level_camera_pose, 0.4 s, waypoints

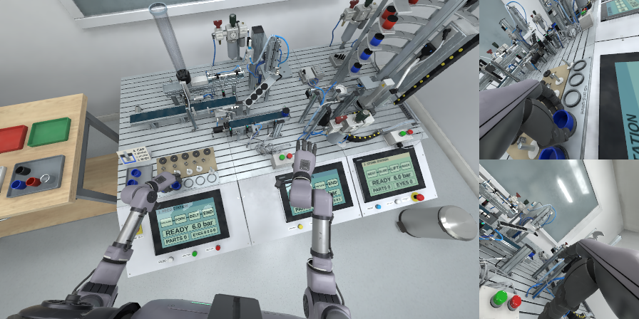R 255 675 281, 27 80 53, 11 -57 81, 96, tips 15 -12 123, 26 105 124, 5 106 125, -16 106 122, -40 102 103. L -329 849 187, 2 100 2, -60 3 -80, 33, tips 14 -25 124, 23 -72 125, 5 -73 125, -12 -43 55, -28 -40 51. Base. Camera 886, 0 93 36, 100 0 0
R564669320527580553511443581096t500500500i500500500m500500500r500500500l500500500 L418712297502600502440503420033t500500500i500500500m500500500r500500500l500500500 B500500500

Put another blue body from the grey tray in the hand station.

R564669320527581553511443582096 L418712297502600502440503420035t500501500i500499500m500499500r500501500
